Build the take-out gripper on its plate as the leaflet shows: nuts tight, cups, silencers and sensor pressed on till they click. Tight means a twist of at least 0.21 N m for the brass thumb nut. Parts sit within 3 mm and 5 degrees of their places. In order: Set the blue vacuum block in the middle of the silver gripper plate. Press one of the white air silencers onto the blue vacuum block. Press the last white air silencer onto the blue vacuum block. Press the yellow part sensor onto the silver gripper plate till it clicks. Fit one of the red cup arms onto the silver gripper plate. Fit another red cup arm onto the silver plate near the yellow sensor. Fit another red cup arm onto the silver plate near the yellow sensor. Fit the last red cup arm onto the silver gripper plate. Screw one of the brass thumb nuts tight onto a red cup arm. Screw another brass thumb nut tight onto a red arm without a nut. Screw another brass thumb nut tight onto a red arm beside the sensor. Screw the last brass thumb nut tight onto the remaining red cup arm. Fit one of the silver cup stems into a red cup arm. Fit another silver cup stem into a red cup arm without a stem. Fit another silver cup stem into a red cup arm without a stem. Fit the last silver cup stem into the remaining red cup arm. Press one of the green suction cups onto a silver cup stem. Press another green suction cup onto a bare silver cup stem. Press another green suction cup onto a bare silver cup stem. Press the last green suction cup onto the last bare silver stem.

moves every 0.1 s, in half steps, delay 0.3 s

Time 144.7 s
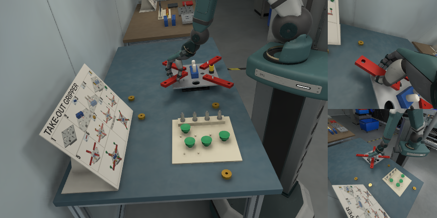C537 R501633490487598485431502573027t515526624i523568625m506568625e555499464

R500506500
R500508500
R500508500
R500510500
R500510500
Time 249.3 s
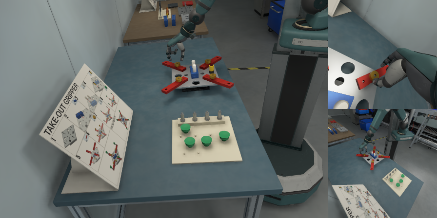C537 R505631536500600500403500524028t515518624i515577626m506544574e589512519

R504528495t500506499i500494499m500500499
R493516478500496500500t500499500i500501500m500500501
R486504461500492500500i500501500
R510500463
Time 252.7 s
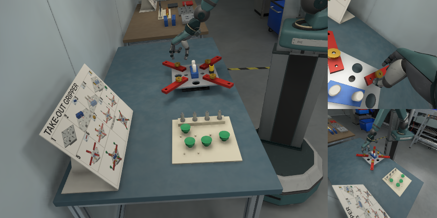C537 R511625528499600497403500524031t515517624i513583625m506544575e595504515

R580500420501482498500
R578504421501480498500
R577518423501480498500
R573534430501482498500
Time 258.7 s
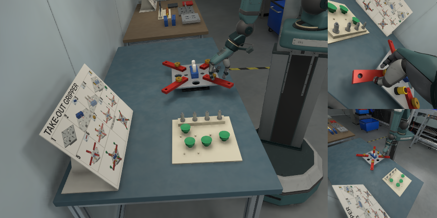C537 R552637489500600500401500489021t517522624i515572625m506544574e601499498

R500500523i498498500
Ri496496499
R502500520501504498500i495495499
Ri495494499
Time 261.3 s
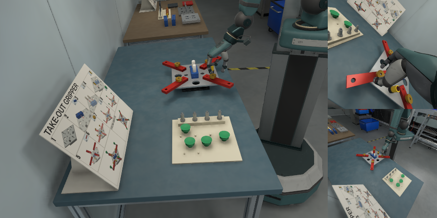C537 R550630490501600496400501497022t515521624i515572625m506544574e608495500

Rt500475501i505523501m498530545
Rt500474498i506525498m496552542
Rt500482497i506518497m500550524
Ri504509498m503531506
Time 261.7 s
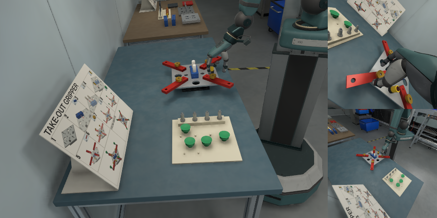C537 R550630490501600496400501497039t515510626i516583627m507545591e608495500

Rm503518500
hold
R496500488499498502500t500508501i501491501m501489500
R486500453499488502500t500516502i501488501m501488500
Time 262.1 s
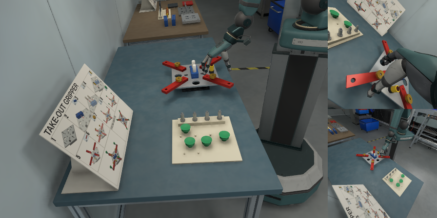C537 R550630490501600496400501497096t515489623i523605625m505599625e608495500

R478502416501476503500t500515501i500489500m500488500
R476502397501472504500t500512500i500491499m500488500
R479502389501472504500t500510500i500490500m500488500
R484502387501472504500t500512500i500488500m500488500
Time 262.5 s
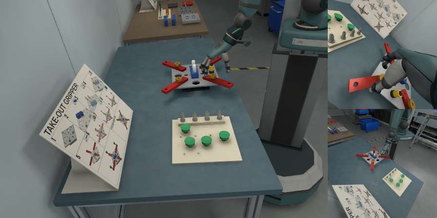C537 R548630484500600496400500491080t515499625i524594626m506593625e607495498

R491504385501472504500t500511500i500488500
R501504386501472504500t500509500i500495500m500495500
R505502386500472506500t500502500i500495500m500496500
R501502386498474506500t500498500i500499500m500499500
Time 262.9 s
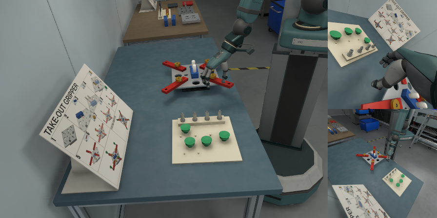C537 R544631463498600497404497471053t515513625i524581626m506580626e605498489

R497512398499478504500t500504499i500496499m500497499
R497538429499486502500t500501500i500499500m500499500
R500552464499492502500t500507499i500497500m500496499
R501536485t500500501i500500501m500500501
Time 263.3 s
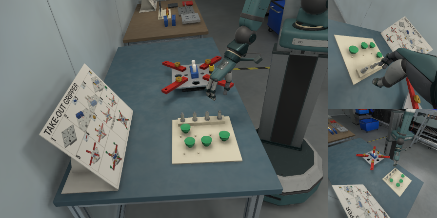C537 R543631440495600497412494453044t515517625i524576626m506576625e604501479

Rt500499500
Rt500498500i500501500m500501500
hold
hold
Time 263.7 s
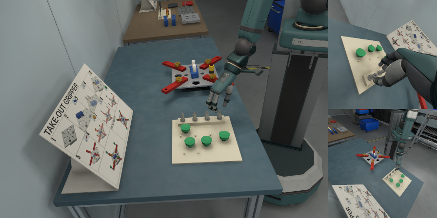C537 R543639433494600496415493448038t515521625i524574626m506574625e599508472

hold
hold
hold
hold
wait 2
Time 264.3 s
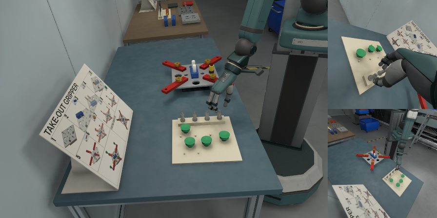C537 R543639433494600496415493448040t515519624i524574626m506574625e599508472

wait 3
R499500502
hold
hold
R503520503t500503500i500497500m500498500
R504540506t500505500i500494500m500496500
R502546505t500505500m500496500
R501536503t500504500i500494500m500496500
R502522501t500504500i500495500m500496500
Rt500504500m500496500
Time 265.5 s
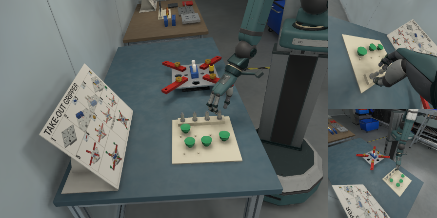C537 R544643434494600496415493448035t515522624i524572626m506572625e597511471

Rt500501500m500499500
Rt500507498i499496499m500497499
Rt500502500i500498500m500499500
Rt500503500i500495500m500496500
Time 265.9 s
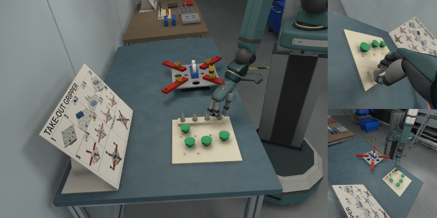C537 R544648434494600496415493448024t515527624i524565626m506567625e594515469

Rt500502501
Ri500495500m500496501
Rt500504500i500495500m500496500
Rt500504500m500495500
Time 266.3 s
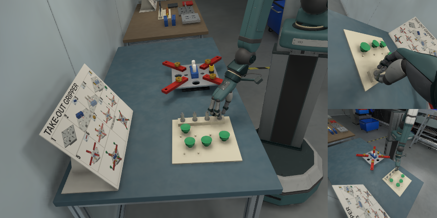C537 R544648434494600496415493448017t515530624i524561626m506564625e595514469

Rt500504500m500495500
Rt500501500m501500500
Rt500507497i499495498m500498498
Rt501512495i498492497m500496497
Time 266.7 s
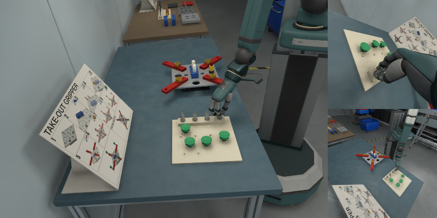C537 R544648434494600496415493448009t516534624i524557626m506559625e595514469

Rt501511496
Rt501512496m499495498
hold
Rt502512496i499492497m499494498
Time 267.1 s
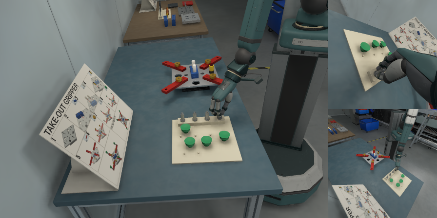C537 R544648434494600496415493448006t515536623i524555625m507558624e595514469

Rt502513496
R500494500
R500466500t502513495m500493497
R496436505500502500500
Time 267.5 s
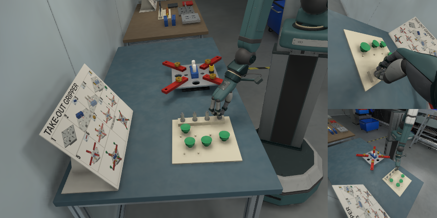C537 R544648434494600496415493448005t515536623i524554625m506558625e595514469

R478422520500506500500t501510497m500494497
R455430540502510501500
R433452555502514501500
R422476567503516499500i498494498
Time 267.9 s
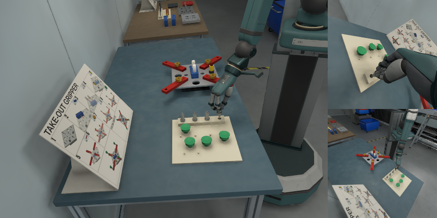C537 R543639435494600496414493449004t516537623i524554625m506558625e598510472

R416486573504518499500t501512496
R415486577504518501500t502514495i498493497m500493497
R415486577504516501500t502515495i498492497
R415486577504516501500m500492497
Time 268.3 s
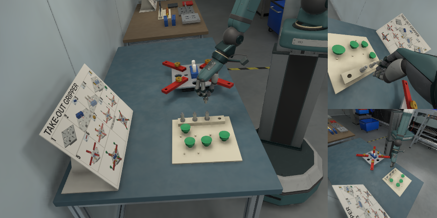C537 R529631446494600499409494458004t515537624i524554625m505558625e600504480

R415486577504514501500t502516495i497492497
R415486577504514501500t501515495
R417488575504514501500t501514495
R420490572504512501500t501512496i498492497m500493497
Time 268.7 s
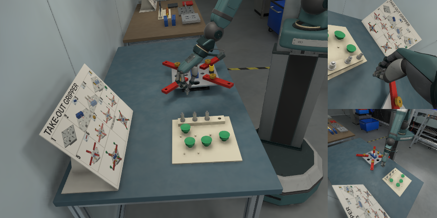C537 R511628461494600501405494469003t516537624i524554625m506558625e594507487

R439510555502508501500t501511496m500494497
R462530538502506501500i499493497
R483528519t501510496
hold
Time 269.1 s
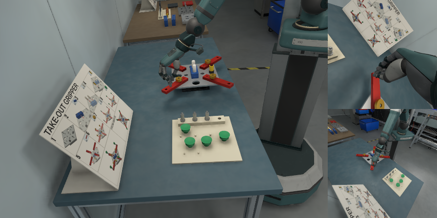C537 R494626476494600504403495478004t515537624i523554625m505558625e588512493

Rt501511496i498494498
Rt501513496i498493498m500493497
Rt502515495i498492497
Rt501509497i499494498m501495498
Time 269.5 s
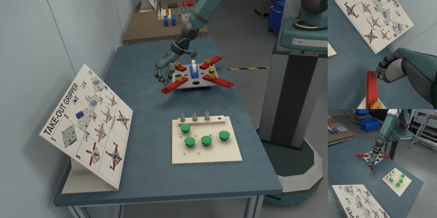C537 R491630479494600505402495479004t515537624i524554625m505557625e584517495

hold
Rt501508497i498495498
hold
Rt501508498
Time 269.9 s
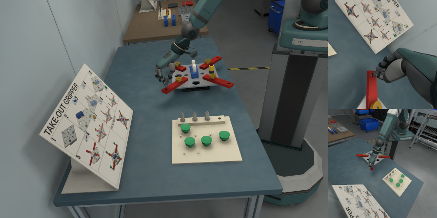C537 R491630479494600505402495479004t515537624i524554625m506558625e584517495

R498500499
R496502499t501510497
R496504499
R498506499
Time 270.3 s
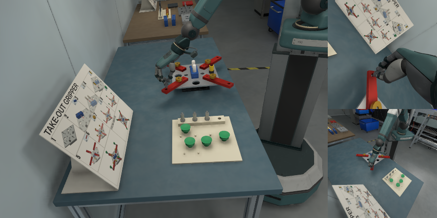C537 R491630479494600505402495479005t515536624i524553625m507558625e584517495

R498506499
R500504500
R500504500
R500504500
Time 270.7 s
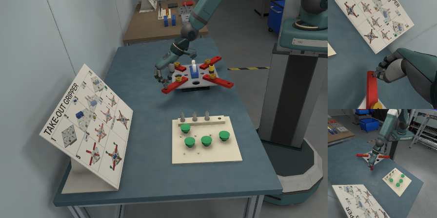C537 R490631479494600505402495479004t515536624i524554625m507558625e583518494

R500504500
R500502500
R500504500
R500506500t502511496m499494497
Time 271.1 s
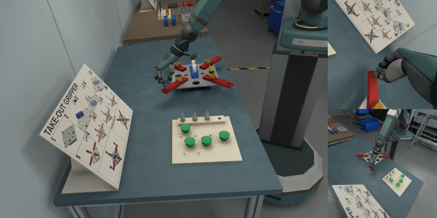C537 R490632479494600505402495479004t515536624i524554625m507558625e583518494

R500508500
R500510500
R500512500t501512496i499493497m500493497
R500512500t501513496
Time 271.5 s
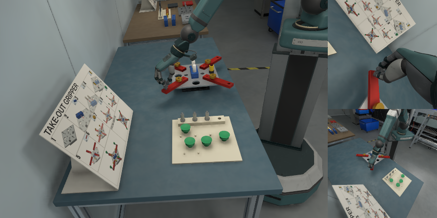C537 R490633479494600505402495479004t515537624i524554625m506558625e582519494

R500510500t501514495
hold
hold
hold
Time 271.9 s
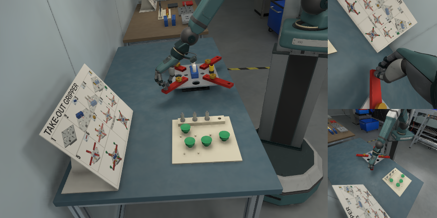C537 R490636479494600505402495479003t515537624i524553625m506557625e581520494

Rt501507498i499497499m500496498
R501502498t500499500i500500501m500499500
Rt500498500i500502500m500502500
Rt500496500i500504500m500505500
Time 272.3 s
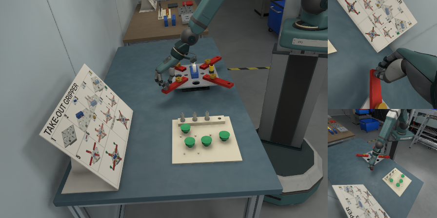C537 R490636479494600505402495479003t515537624i525553625m506557625e581521494

R500502500t500493500i501507499m500508500
Rt500493500i500511500m500508500
Rt500496500m500503500
hold
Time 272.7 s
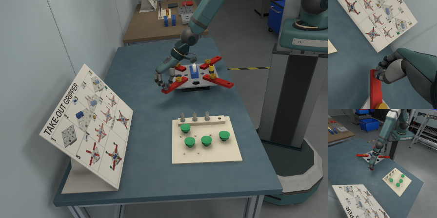C537 R490636479494600505402495479010t515533624i525556625m506561625e581521494

R501494498t500495500i499507500m500505500
R505470487500498500500t500492500i499509500m501509500
R512450470498496499500
R522462442498492499500
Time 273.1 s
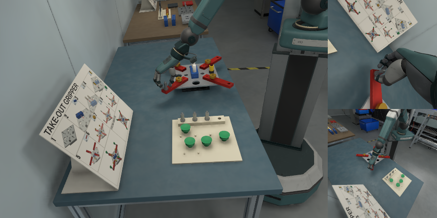C537 R490636479494600505402495479023t515528624i525566625m506566625e581521494

R530490419497488501500
R532506407496488501500
R533508403496488499500
R533506403496486499500
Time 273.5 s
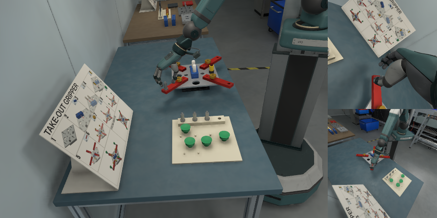C537 R494629470493600503403494475039t515520624i524574625m507574625e585516492

R534506402496486501500
R533508403496488501500
R533514410496488499500
R523534438498492499500
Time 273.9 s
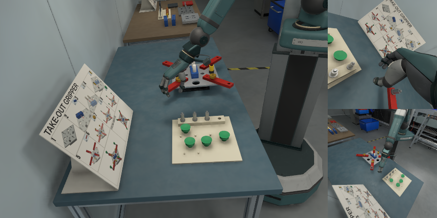C537 R500630451493600500406494466039t515520624i524574625m507575625e587516484

R511550468498496499500
R504540489
hold
hold
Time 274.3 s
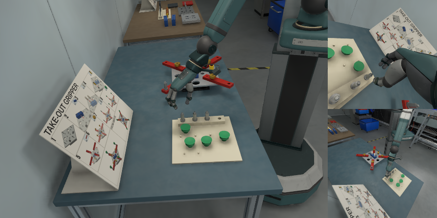C537 R506635436494600498409493460039t515520624i524574625m507575625e588518476

hold
hold
R501520498t500504500i500495500m500495500
R503540499499500502500i500490500m500490500
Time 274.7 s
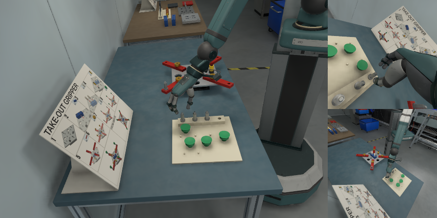C537 R506639435494600497409493459039t515520624i524574625m507575625e586521475

R503548499i500496500m500496500
R500538500t500503500i500496500m500496500
R502522501t500503500i500498500m500497500
hold
